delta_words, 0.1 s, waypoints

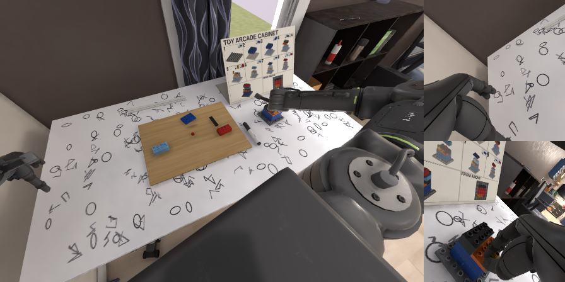R 284 500 527, 2 98 22, 66 -18 73, 1, tips 13 31 104, 18 39 103, 6 50 105, -9 36 47, -19 35 42. L -442 382 161, 0 100 0, 68 0 -73, 81, tips 12 8 104, 20 -86 105, 5 -87 105, -9 -34 55, -18 -33 50. Base. Head -33 55. Camera 1285, 0 82 58, 100 0 0

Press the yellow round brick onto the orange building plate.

R up 1 away 1 tipaway 0 close 1t500512496i500497499m498486494r500499501l500500500 L left 1 tipaway 0t500500500i500500500m500500500r500500500l500500499
